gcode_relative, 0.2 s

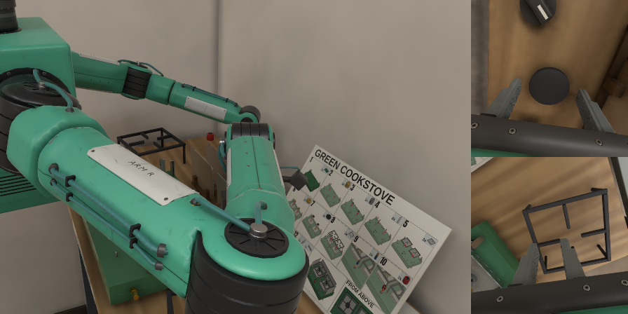R 391 -314 212, 0 0 -100, -35 -94 0, 30. L 707 210 32, 0 0 -100, -100 1 0, 76. Base. Camera 32 -901 717, 45 79 -42, 87 -48 3

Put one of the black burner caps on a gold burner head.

T2 G91 G1 X0.5 Y-0.3 Z-9.0
